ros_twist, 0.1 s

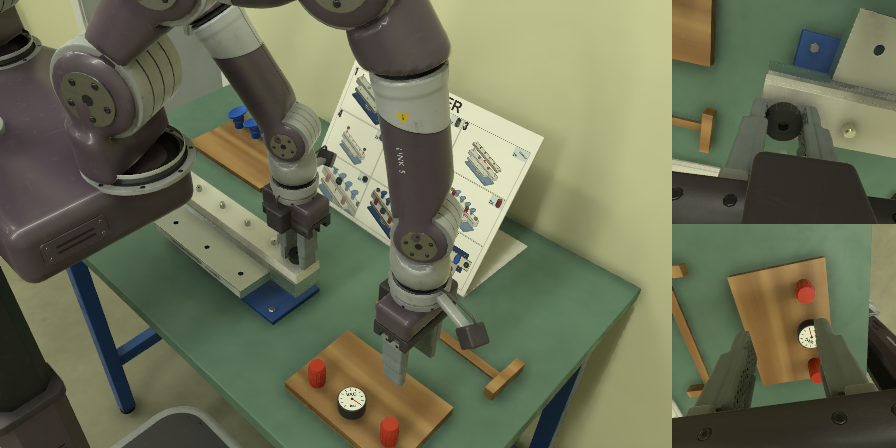R 210 -495 173, 0 0 -100, -100 0 0, 50. L 267 -224 136, 0 0 -100, -5 100 0, 29. Base. Camera -219 -786 838, 54 53 -65, 70 -71 0

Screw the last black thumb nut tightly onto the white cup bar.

right_twist: {linear: {x: 0.000, y: 0.000, z: 0.000}, angular: {x: 0.00, y: 0.00, z: 0.00}}
right_gripper: {position: 0.050}
left_twist: {linear: {x: -0.001, y: 0.001, z: 0.000}, angular: {x: -0.06, y: -0.04, z: -1.93}}
left_gripper: {position: 0.025}
cmd_vel: {linear: {x: 0.000, y: 0.000}, angular: {z: 0.00}}
